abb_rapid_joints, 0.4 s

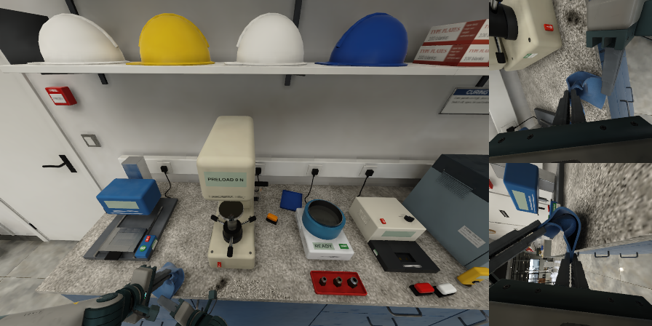R joints -1 -2 -60 87 19 -18 68, 348 321 878, 38 87 -32, -13 -29 -95, 5. L joints 17 70 -73 139 -7 -64 -9, 409 312 954, 64 -8 -76, -76 9 -65, 5. Torso joints 915. Camera 140 6 1658, 83 2 -56, 3 -100 0
T_ROB_R: MoveAbsJ [-0.8,-2.0,-59.7,87.0,18.8,-17.8,68.4], vmax, fine, tool0;
T_ROB_R: g_MoveTo 4.9;
T_ROB_L: MoveAbsJ [17.1,69.8,-72.6,139.3,-6.7,-63.5,-8.9], vmax, fine, tool0;
T_ROB_L: g_MoveTo 4.8;
Set_torso [914.5];

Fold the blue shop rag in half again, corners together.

T_ROB_R: MoveAbsJ [-0.9,-2.1,-59.6,87.1,18.6,-18.0,68.3], vmax, fine, tool0;
T_ROB_R: g_MoveTo 0.0;
T_ROB_L: MoveAbsJ [14.9,69.6,-72.9,138.4,-11.4,-62.6,-6.9], vmax, fine, tool0;
T_ROB_L: g_MoveTo 0.0;
